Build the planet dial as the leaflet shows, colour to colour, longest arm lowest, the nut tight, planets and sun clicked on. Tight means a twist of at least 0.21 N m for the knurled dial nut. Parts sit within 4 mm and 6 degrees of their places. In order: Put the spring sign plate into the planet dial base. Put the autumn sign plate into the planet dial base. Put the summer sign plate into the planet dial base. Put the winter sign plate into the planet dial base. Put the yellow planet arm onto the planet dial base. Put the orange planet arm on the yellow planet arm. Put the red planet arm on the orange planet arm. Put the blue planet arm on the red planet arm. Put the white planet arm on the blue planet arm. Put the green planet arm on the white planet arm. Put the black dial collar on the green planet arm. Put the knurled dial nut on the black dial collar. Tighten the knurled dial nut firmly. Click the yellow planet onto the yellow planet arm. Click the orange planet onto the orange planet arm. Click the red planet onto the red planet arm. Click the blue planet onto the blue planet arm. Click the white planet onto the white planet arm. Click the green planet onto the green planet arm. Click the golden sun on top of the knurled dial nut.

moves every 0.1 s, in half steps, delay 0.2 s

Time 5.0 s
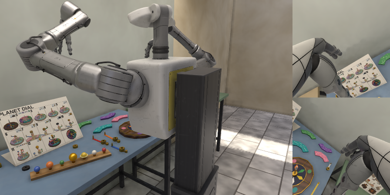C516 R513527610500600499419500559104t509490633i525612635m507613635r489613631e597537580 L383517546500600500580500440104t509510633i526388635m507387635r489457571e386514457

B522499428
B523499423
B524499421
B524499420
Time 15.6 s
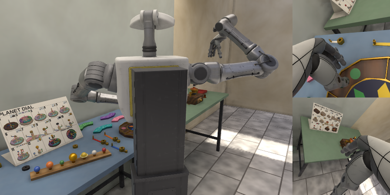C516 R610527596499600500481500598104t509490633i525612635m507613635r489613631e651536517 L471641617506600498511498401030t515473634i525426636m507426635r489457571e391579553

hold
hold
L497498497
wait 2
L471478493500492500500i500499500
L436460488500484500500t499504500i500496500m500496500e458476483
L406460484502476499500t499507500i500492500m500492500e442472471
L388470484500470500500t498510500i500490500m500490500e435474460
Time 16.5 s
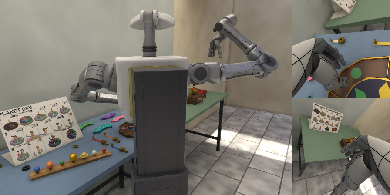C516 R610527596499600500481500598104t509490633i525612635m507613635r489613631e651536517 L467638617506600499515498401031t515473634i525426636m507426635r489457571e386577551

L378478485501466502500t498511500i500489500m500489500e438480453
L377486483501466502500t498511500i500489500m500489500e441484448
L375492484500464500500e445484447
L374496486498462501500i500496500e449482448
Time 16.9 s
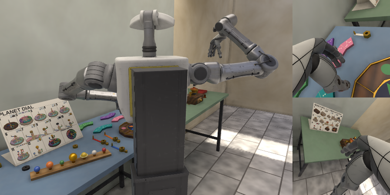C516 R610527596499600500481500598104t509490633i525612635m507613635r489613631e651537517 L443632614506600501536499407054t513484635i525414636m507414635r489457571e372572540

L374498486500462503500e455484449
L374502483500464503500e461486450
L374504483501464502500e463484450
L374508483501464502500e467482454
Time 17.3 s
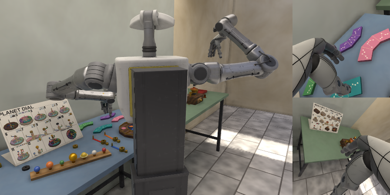C516 R610527596499600500481500598104t509490633i525612635m507613635r489613631e651537517 L413632611505600503563499422065t512490634i525408636m507408635r489457571e361568528

L375510484500466503500e473484458
L381514485500468503500e478490461
L396518488501472502500e484496469
L414524488501478502500e489500478
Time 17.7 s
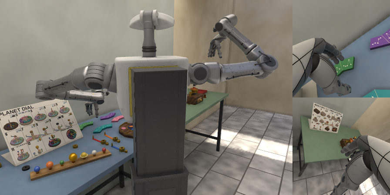C516 R610527596499600500481500598104t509490633i525612635m507613635r489613631e651536517 L389634608503600504579500438065t512490634i525408636m507408635r489457571e355565518

L440528490501484502500
L462528492501488502500
L481516495
hold
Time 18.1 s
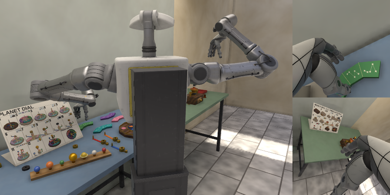C516 R610527596499600500481500598104t509490633i525612635m507613635r489613631e651537517 L373639606503600505587500451065t512490634i525408636m507408635r489457571e353566514

L500500497
L500500497
hold
hold
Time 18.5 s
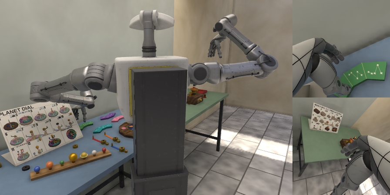C516 R610527596499600500481500598104t509490633i525612635m507613635r489613631e651537517 L371641605502600505588501453065t512490634i525408636m507408635r489457571e353566514

L500518497
L499536496497498500500
L499546496
L500542497
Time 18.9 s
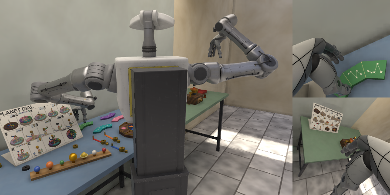C516 R610527596499600500481500598104t509490633i525612635m507613635r489613631e651537517 L371645605502600504588500453065t512490634i525408636m507408635r489457571e354569514

L500534497
L499522496t500499500i500501500m500502500
L500510497t501496500i500505500m500505500e503502503
L499504498t501492500i500508500m500508500
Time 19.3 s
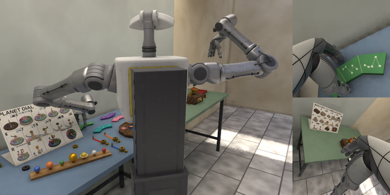C516 R610527596499600500481500598104t509490633i525612635m507613635r489613631e651537517 L371653605502600503588500453064t512489634i525409636m507409635r489457571e356573515

Lt502490500i500510500m500510500
Lt502490500i500511500m500511500
Lt502490500i500511500m500510500
Lt500500499i500501500m500501500
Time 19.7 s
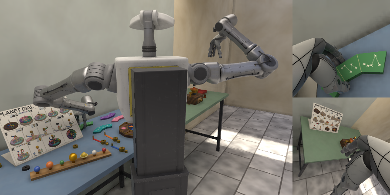C516 R610527596499600500481500598104t509490633i525612635m507613635r489613631e651537517 L371653605502600504588500453045t513481635i526420636m507419636r489457571e356573515

L500498497t501491498i500502499m500502499r500500498
L500492497t501482496i499505498m500506497r500500497
L504480499500502500500t502477495i499509498m500509497r500500497
L531462503500508500500t501479496i499510498m500510497r500500497
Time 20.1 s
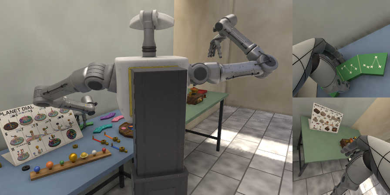C516 R610527596499600500481500598104t509490633i525612635m507613635r489613631e651537517 L371652605502600504588500453044t514479634i526420635m507419635r489456569e356573515

L564450504502518499500t502478496i499512498m500512497r500500497
L589452507500524500500t502479496r500500497e508488525
L604460510500528500500t502479496m499512497r500500497e515494537
L613468510500530500500t502478495r500499497e522502542
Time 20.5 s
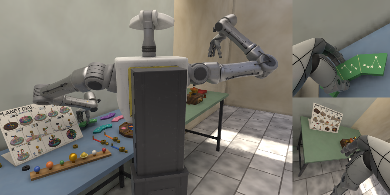C516 R610527596499600500481500598104t509490633i525612635m507613635r489613631e651536517 L386643607502600504581501441043t514479634i526421635m507420635r489456566e356570517

L618474511499532498500t502478495i499510498m499511497r500499497e527510545
L620478510499534498500t502478495r500499497e532510548
L621482508500534500500t502478495e537512550
L618484511500534500500t502478495r500499498e541512552
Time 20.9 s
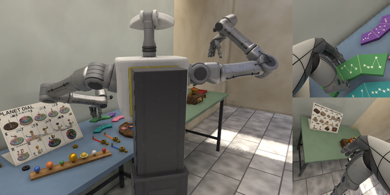C516 R610527596499600500481500598104t509490633i525612635m507613635r489613631e651536517 L409638609503600503567500426043t514479634i526421635m507420635r489455562e362571527

L617488512499534498500t502478495e545512554
L617490515500534497500t502478495r500498499e549512556
L618492516500534497500t502478495e555512556
L617494515500534500500t502478495e559510555
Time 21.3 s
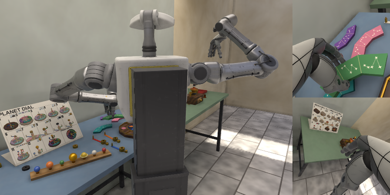C516 R610527596499600500481500598104t509490633i525612635m507613635r489613631e651537517 L435636612503600502546500411043t514479634i526421635m507420635r489454560e371574538

L614498515500532500500t502478495e562508553
L604506510500526497500t502478495e561512545
L594512507500522497500t502478495e558516538
L571524504502518499500t502478495e550520526
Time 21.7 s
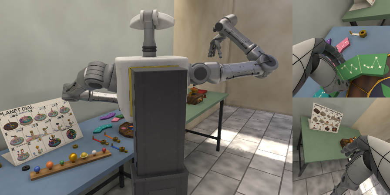C516 R610527596499600500481500598104t509490633i525612635m507613635r489613631e651536517 L459636616503600500525500403043t514479634i526421635m507420635r489453560e385576550

L548530502502514499500t502478495
L523524499t502478495
L505514496t502478495
L497506497t502478495
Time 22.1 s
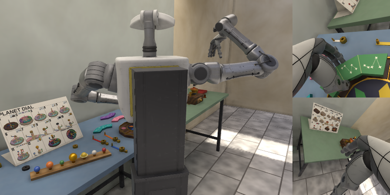C516 R610527596499600500481500598104t509490633i525612635m507613635r489613631e651536517 L471642617503600500514500401043t514479634i526421635m507420635r489453560e392580553

L497504497t502478495
Lt502478495
L500498497t502478495
Lt502478495
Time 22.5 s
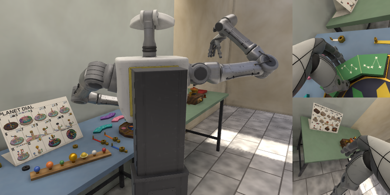C516 R610527596499600500481500598104t509490633i525612635m507613635r489613631e651536517 L471643617504600500515500401043t514479634i526421635m507420635r489453560e392581553

Lt502478495
L499500498t502478495
L497504497501500494500t502478495
L497510497502498490500t502478495
L497512497t502478495
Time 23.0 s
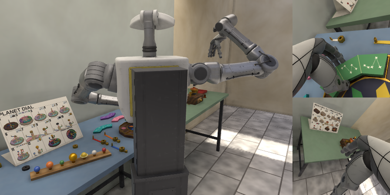C516 R610527596499600500481500598104t509490633i525612635m507613635r489613631e651536517 L471644617505600500515500401043t514479634i526421635m507420635r489453560e392582552

L499510498t502478495
L499506498502500499500t502478495
L499504498t501483497i499508499m500508498
Lt500494499i500503499m500503499
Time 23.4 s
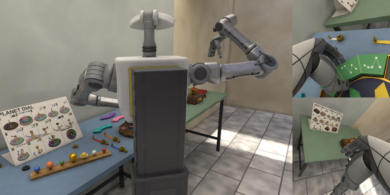C516 R610527596499600500481500598104t509490633i525612635m507613635r489613631e651536517 L472646617508600502515500401043t514479634i526421635m507420635r489453560e392584551

L497500497t500501500i500499500m500499500
hold
Li500499500m500499500
L499500498t500500499i500499500m500498500
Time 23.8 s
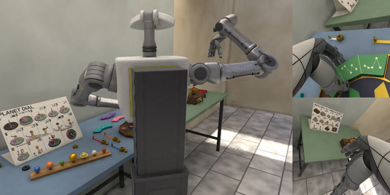C516 R610527596499600500481500598104t509490633i525612635m507613635r489613631e651536517 L471647617508600502516501401046t513482634i526420635m507419635r489453560e392584550

Lt500502500i500497500m500496500
Lt499506500i500493500m500492501r500501503
Lm500492501r500503506
Lt499503500m500496500r500503507
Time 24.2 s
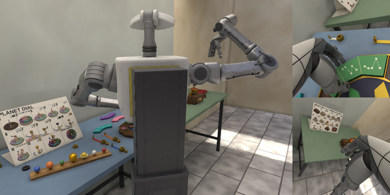C516 R610527596499600500481500598104t509490633i525612635m507613635r489613631e651536517 L471647617508600502516501401054t513485634i526415635m507414635r489454562e392584550

Lm500499500r500502507
Lm500501500r500501505
hold
Lt500499500r500500502
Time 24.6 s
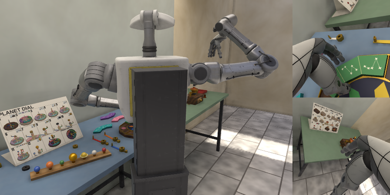C516 R610527596499600500481500598104t509490633i525612635m507613635r489613631e651536517 L471647617508600502516501401059t512487634i526413635m507411635r489457569e392584550

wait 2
L487466506500494500500t499503500i500496500m500497500e496476511
L470434520498486501500m500496500
L438434541500474503500
L411452561500464503500
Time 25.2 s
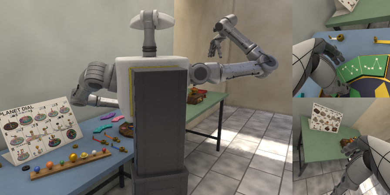C516 R610527596499600500481500598104t509490633i525612635m507613635r489613631e651536517 L470642618508600502519501402061t512487634i526411635m507411635r489457571e390580552

L398468572498460504500e495470512
L395478574498456507500e503472516
L397488573499454506500e513482518
L397494576499454506500e521488519
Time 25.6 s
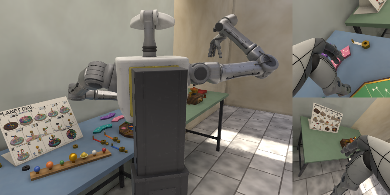C516 R610527596499600500481500598104t509490633i525612635m507613635r489613631e651536517 L448633634505600502547500412065t512489634i526409635m507408635r489457571e388574554

L398502574499456506500e530492524
L401508572499458506500e541494528
L413518562499464506500e547500528
L429522552499472506500e551502527
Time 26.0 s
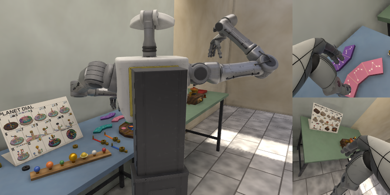C516 R610527596499600500481500598104t509490633i525612635m507613635r489613631e651537517 L429633648501600502571500429065t512489634i526409635m507408635r489457571e393571558

L449528535501480504500
L468528521503486503500
L485520507
L494508499
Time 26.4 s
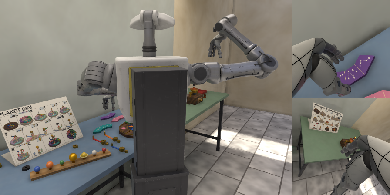C516 R610527596499600500481500598104t509490633i525612635m507613635r489613631e651537517 L415639658499600500583501444065t512489634i526409635m507408635r489457571e402573562

hold
hold
L500498497500500500500
hold
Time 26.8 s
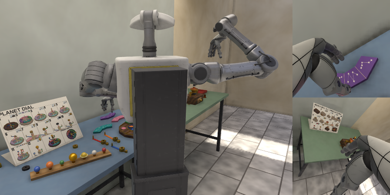C516 R610527596499600500481500598104t509490633i525612635m507613635r489613631e651537517 L414641659498600501584502446065t512489634i526409635m507408635r489457571e402573562

L500510497
L500530497
L499544496
L499544498
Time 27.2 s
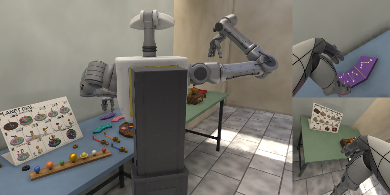C516 R610527596499600500481500598104t509490633i525612635m507613635r489613631e651537517 L414642658498600500584502446065t512489634i526409635m507408635r489457571e404575562

L499536498
L499526496
L499516496t501496500i499504500m500504500
L500506497t501492500i499507500m500507500
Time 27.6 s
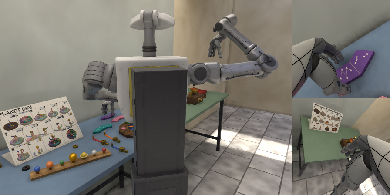C516 R610527596499600500481500598104t509490633i525612635m507613635r489613631e651537517 L414651659498600500584501446065t512489634i526409635m507408635r489457571e408579562

Lt502489500i500510500m500510500
Lt502489500i500511500m500511500
Lt502490500i500511500m500511500
Lt500498499i500501499m500501499
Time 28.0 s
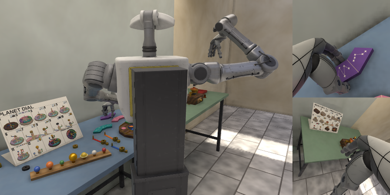C516 R610527596499600500481500598104t509490633i525612635m507613635r489613631e651537517 L414653659498600500584502446046t514480634i526418636m507418636r489457571e408580562

Lt501489498i499503499m500503498r500500497
L499494496t501480495i499506498m499506497
L497484497t501480496i499509499m499508498r500500497
L507470484500504500500t501479495i499512498m500511497r500500497e477484498
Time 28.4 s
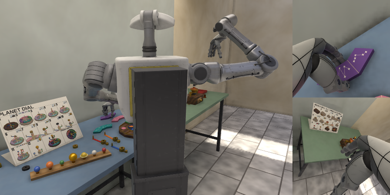C516 R610527596499600500481500598104t509490633i525612635m507613635r489613631e651537517 L414653659498600500584502446044t514479634i526419635m507419635r489457570e408580561

L529456457500510500500t501480496r500500497e450482487
L544452427500516500500t501480496r500500497e431488474
L547458403499518498500t501480496r500499497e427496462
L543466389499520498500t501479495r500499497e427498456
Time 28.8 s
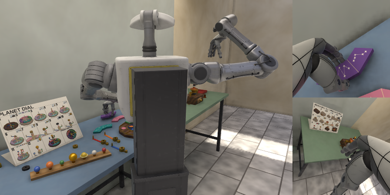C516 R610527596499600500481500598104t509490633i525612635m507613635r489613631e651537517 L418646653498600501581502442043t514478634i526419635m507419635r489457566e397577558

L535474385497522500500t501479495r500499497e432500453
L525482383496524498500t501479495r500499497e435500450
L519482382496526498500t501479495e438498447
L518484381497526500500t501479495r500499499e444496448
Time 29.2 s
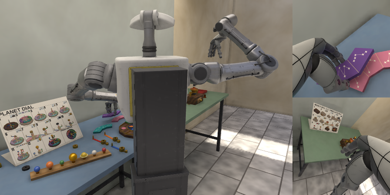C516 R610527596499600500481500598104t509490633i525612635m507613635r489613631e651537517 L427639630498600502571503430043t514478634i526420635m507419635r489455562e381577547

L520486377497526500500t501479495r500498499e451496450
L527490379496526498500t501479495e459500454
L534492381496526498500t501479495e471506459
L544496388497526500500t501479495e483512470
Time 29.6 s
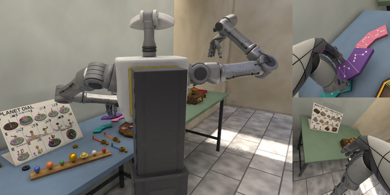C516 R610527596499600500481500598104t509490633i525612635m507613635r489613631e651537517 L432636605498600502556503417043t514478634i526420635m507419635r489454560e370576536

L555498394497524500500t501479495e499522483
L570502403497524500500t501479495e518534500
L585502414497526500500t501479495e538540518
L599504428497526500500t501479495e558548532
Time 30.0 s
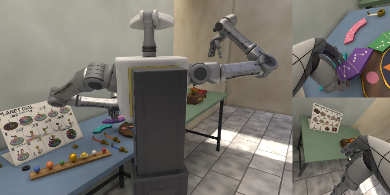C516 R610527596499600500481500598104t509490633i525612635m507613635r489613631e651536517 L442635582499600502540502408043t514478634i526420635m507419635r489453560e370581532

L609506443499524498500t501479495e580552543
L611510455499520498500t501479495e588550546
L604512465497518500500t501479495e590542542
L587516477497516500500t501479495e577532533
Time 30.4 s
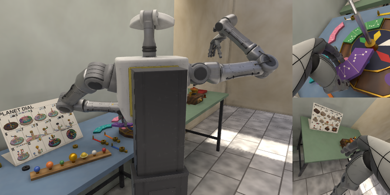C516 R610527596499600500481500598104t509490633i525612635m507613635r489613631e651536517 L464637569499600502523502403043t514478634i526420635m507419635r489453560e385592540

L567522486500514500500t501479495e556524521
L540522492t501479495e535516510
L517516496500504497500t501479495
L503508497t501479495
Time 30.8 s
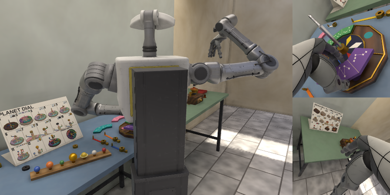C516 R610527596499600500481500598104t509490633i525612635m507613635r489613631e651536517 L482642565498600501512502401043t514478634i526420635m507419635r489453560e398598545

L497504497t501479495
Lt501479495
Lt501479495
Lt501479495
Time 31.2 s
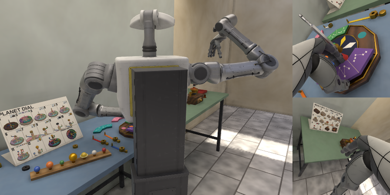C516 R610527596499600500481500598104t509490633i525612635m507613635r489613631e651536517 L483643565499600501512501401043t514478634i526420635m507419635r489453560e398598544

Lt501479495
Lt501479495
L497504497500498500500t501479495
L497510497502498499500t501479495
L497512497502498499500t501479495i499511498
L497512497t501479496m499510498
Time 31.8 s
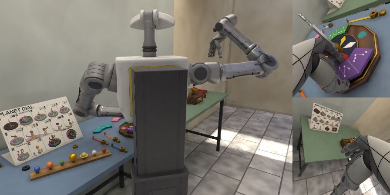C516 R610527596499600500481500598104t509490633i525612635m507613635r489613631e651536517 L483644564500600501512501401043t514478634i526420635m507419635r489453560e398599543

L500508497t501479496
L500504497502500499500t501479495
L499502498t500489498i500505499m500505499
L497500497t500500499i500501500m501500500
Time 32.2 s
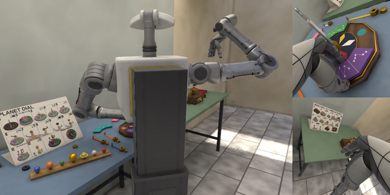C516 R610527596499600500481500598104t509490633i525612635m507613635r489613631e651536517 L483646564500600502513502401043t514478634i526420635m507419635r489453560e398600542

Lt500501500i500499500m500499500
hold
Lt500501500i500499500m500499499
Li500499500
